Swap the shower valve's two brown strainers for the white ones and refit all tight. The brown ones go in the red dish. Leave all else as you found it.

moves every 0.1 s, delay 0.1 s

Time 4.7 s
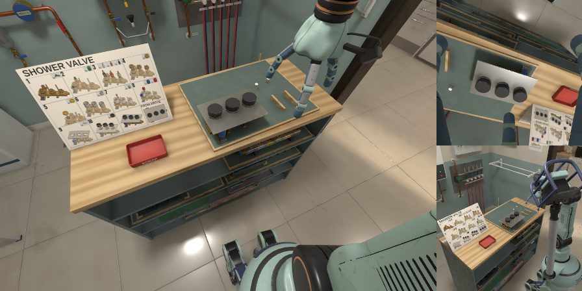C556 R550573336500600500404500472142t500418647i571541647m429541647e549508250 E484556

hold
R500497500
R500490500e500491500
R500481500e500482500
R500476502e500477500
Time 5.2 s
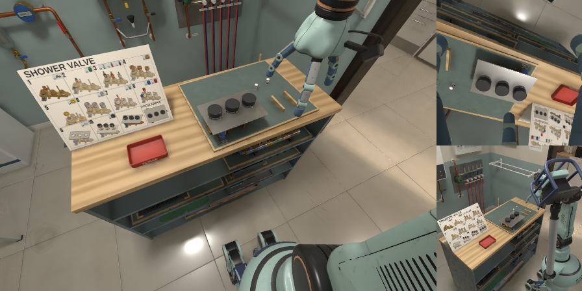C556 R550572337500600501404500472142t500418647i571541647m429541647e549510250 E484556

R500476502500500500500e500477500
R500478500e501477499
R500485499e501476500
R500495499e500485501
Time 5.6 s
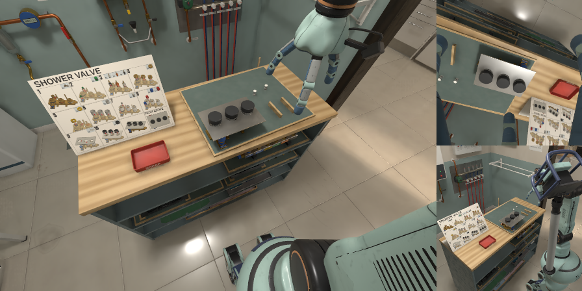C556 R550573337500600501404500472142t500418647i571541647m429541647e549508251 E484556

R500501500
hold
hold
R500499500500500500500
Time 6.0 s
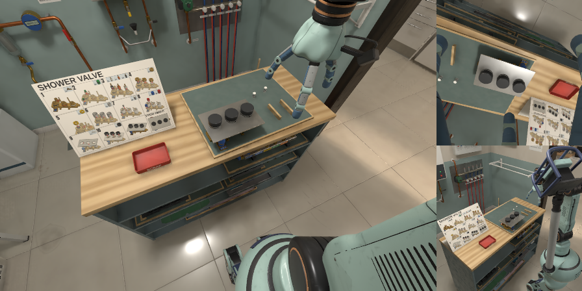C556 R550574337500600501404500472142t500418647i571541647m429541647e549508251 E484556

R499500502
B501498501
B502495502
B502492503
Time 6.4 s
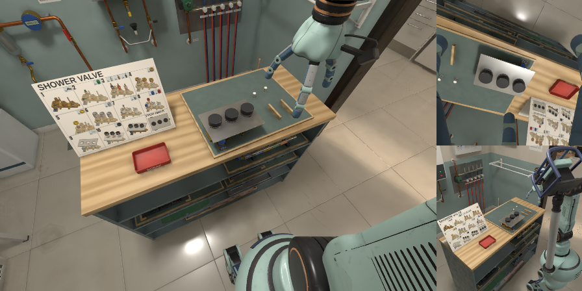C556 R550574337500600500404500472142t500418647i571541647m429541647e550508251 E484556

B503488504
B505485505
B506482506
B507479507
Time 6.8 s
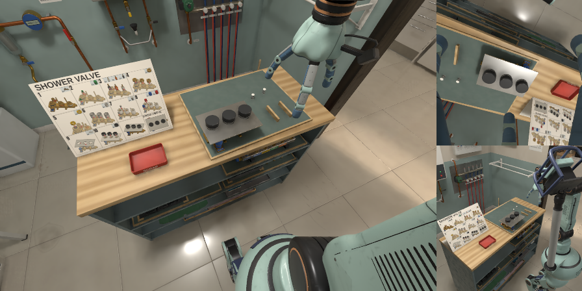C556 R550574337500600501404500472142t500418647i571541647m429541647e549508250 E484556

B507476508
B508473509
B509471510
B510469511
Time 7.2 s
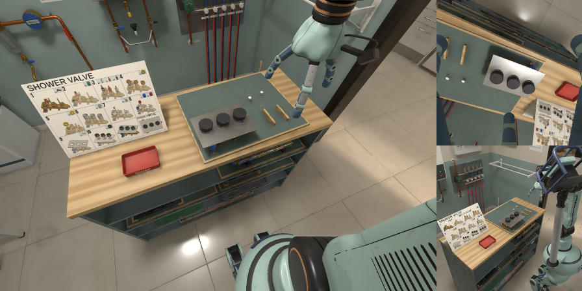C556 R550574337500600501404500472142t500418647i571541647m429541647e548508250 E484556

B511467511
B511465512
B511463513
B512462513
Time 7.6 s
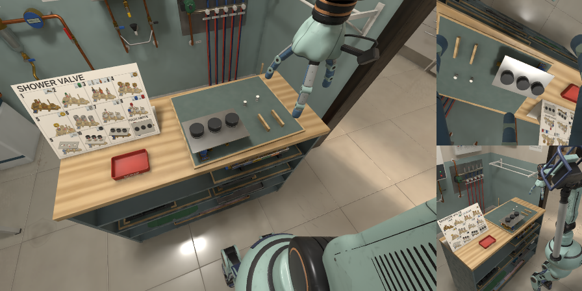C556 R550574337500600500404500472142t500418647i571541647m429541647e548508249 E484556

B512461513
B512462513
B513461514
B513461514
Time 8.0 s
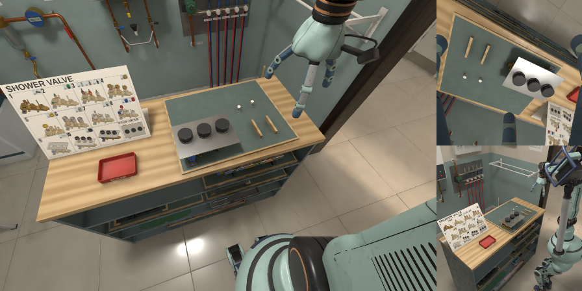C556 R550574337500600500404500472142t500418647i571541647m429541647e548508249 E484556

B512461513
B512462513
B512463513
B511464512
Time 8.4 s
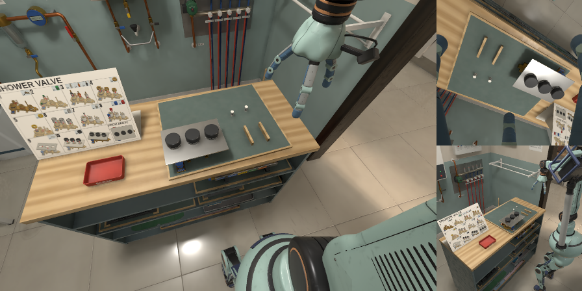C556 R550574337500600500404500472142t500418647i571541647m429541647e548508249 E484556

B511465512
B510468511
R500500500 B509470510
B509472509
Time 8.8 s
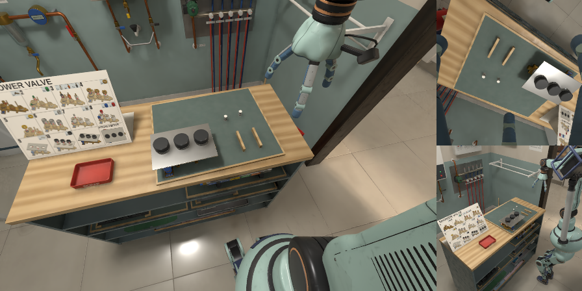C556 R550574337500600500404500472142t500418647i571541647m429541647e548508249 E484556

B508475509
B507478508
B506480507
B505483506
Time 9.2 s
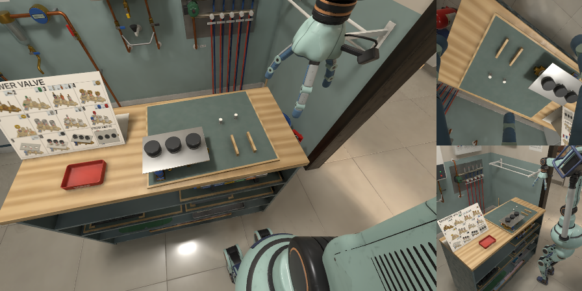C556 R550574337500600500404500472142t500418647i571541647m429541647e548508250 E484556

B504487505
B503490503
B502493502
hold
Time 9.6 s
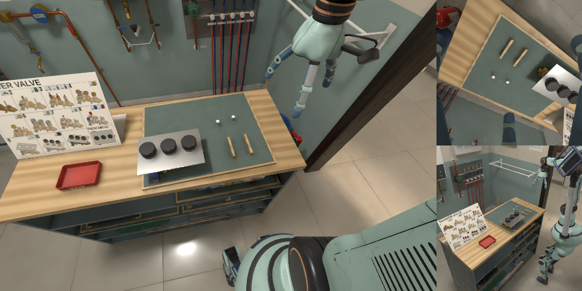C556 R550574337500600500404500472142t500418647i571541647m429541647e549508250 E484556

hold
hold
E499498
E497490
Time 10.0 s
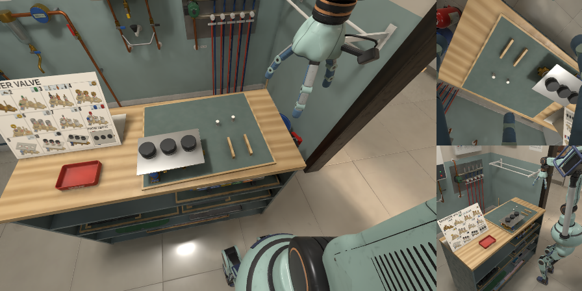C556 R550574337500600500404500472142t500418647i571541647m429541647e550508251 E484556

E495482
E495482
hold
hold
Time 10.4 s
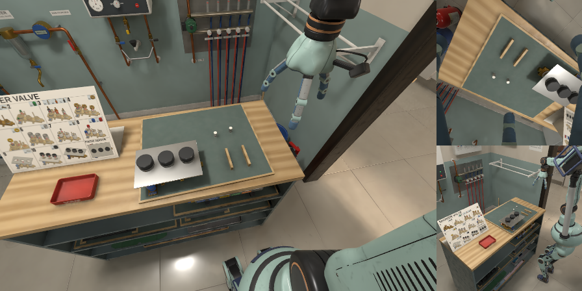C553 R548575337500600500404500470142t500418647i571541647m429541647e549509251 E483552

hold
hold
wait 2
R491507500500494500500t500502500i498499500m502499500
R481515501500488500500t500506502i492496503m508496503
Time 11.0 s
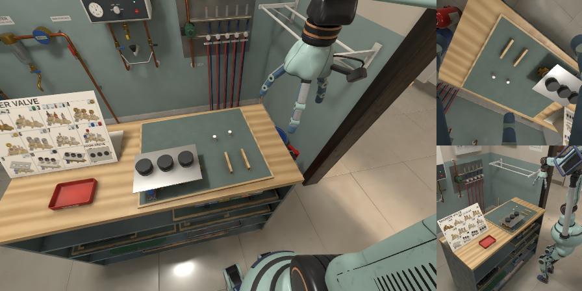C552 R547576337500600501405500469142t500418647i571541647m429541647e549510251 E483552

R469523502500480500500t500504500i496498500m504498500
R460530503500474500500t500509499i492496499m508496499
R452536503500470500500t500508502i491494503m509494503
R449539503500467501500t500520503i475485503m525485503
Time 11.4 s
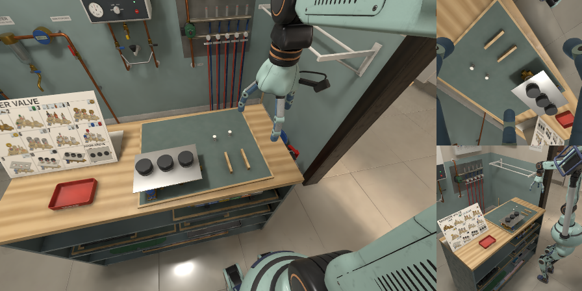C552 R533587338501600500420501440129t500427647i562536647m438536647e549510254 E483552

R447540503500466501500t500505499i498499499m503498499
R446541503500466501500t500503497i499500496m501500496
R446541503500465501500t500500497i502501496m498501496
R446541504500465501500t500506499i495497498m503499498
